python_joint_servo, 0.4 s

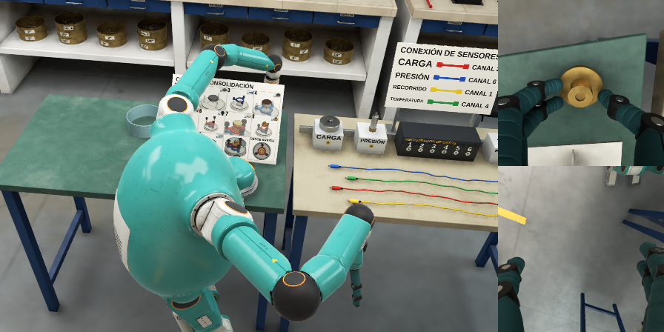R joints 64 110 -54 130 107 -81 -52, 297 -383 162, 0 0 -100, 0 100 0, 126, tips 0 -75 146, 12 74 147, -12 74 147. L joints 89 73 -112 56 -59 66 -46, 504 545 31, -1 1 -100, 79 -62 -1, 39, tips 0 28 145, 12 -28 146, -12 -28 146. Torso joints 486. Base. Camera -279 -1013 1260, 31 68 -66, 92 -38 4
right.servo_j([1.124, 1.922, -0.947, 2.262, 1.866, -1.415, -0.902])
right.gripper.move(0.126)
right.move_thumb(0.000, -0.075, 0.146)
right.move_index(0.012, 0.074, 0.147)
right.move_middle(-0.012, 0.074, 0.147)
left.servo_j([1.559, 1.271, -1.956, 0.976, -1.026, 1.157, -0.797])
left.gripper.move(0.039)
left.move_thumb(0.000, 0.028, 0.145)
left.move_index(0.012, -0.028, 0.146)
left.move_middle(-0.012, -0.028, 0.146)
torso.move(0.486)
base.move(0.000, 0.000, 0.000)

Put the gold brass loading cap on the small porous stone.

left.servo_j([1.553, 1.267, -1.955, 0.973, -1.026, 1.152, -0.798])
left.gripper.move(0.035)
left.move_thumb(0.000, 0.024, 0.145)
left.move_index(0.012, -0.024, 0.146)
left.move_middle(-0.012, -0.024, 0.146)
